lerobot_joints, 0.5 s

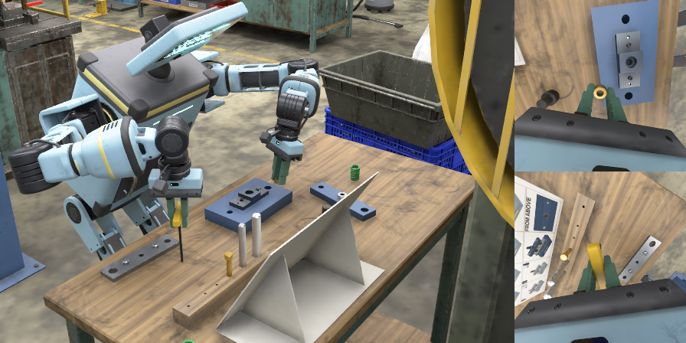R joints 139 60 -93 98 -78 103 -85, 498 -361 195, 0 0 -100, -83 -56 0, 15. L joints 126 28 -90 98 104 -85 -43, 487 67 113, -8 -16 -98, -92 40 1, 22. Torso joints 382. Base. Camera 1330 -1248 940, -51 73 -46, 82 57 -1
{"right_j1.pos": 139.4, "right_j2.pos": 60.3, "right_j3.pos": -93.2, "right_j4.pos": 98.2, "right_j5.pos": -77.5, "right_j6.pos": 102.9, "right_j7.pos": -84.8, "right_grip.pos": 14, "left_j1.pos": 125.9, "left_j2.pos": 27.8, "left_j3.pos": -89.9, "left_j4.pos": 98.4, "left_j5.pos": 104.2, "left_j6.pos": -85.2, "left_j7.pos": -42.9, "left_grip.pos": 20, "t1.pos": 382.0, "forward.pos": 0.0, "left.pos": 0.0, "turn_left.pos": 0.0}

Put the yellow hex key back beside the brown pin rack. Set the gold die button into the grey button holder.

{"right_j1.pos": 135.1, "right_j2.pos": 59.2, "right_j3.pos": -91.2, "right_j4.pos": 84.4, "right_j5.pos": -82.6, "right_j6.pos": 103.5, "right_j7.pos": -135.4, "right_grip.pos": 0, "left_j1.pos": 129.1, "left_j2.pos": 22.3, "left_j3.pos": -92.8, "left_j4.pos": 108.4, "left_j5.pos": 99.6, "left_j6.pos": -87.3, "left_j7.pos": -24.4, "left_grip.pos": 0, "t1.pos": 381.7, "forward.pos": 0.0, "left.pos": 0.0, "turn_left.pos": 0.0}
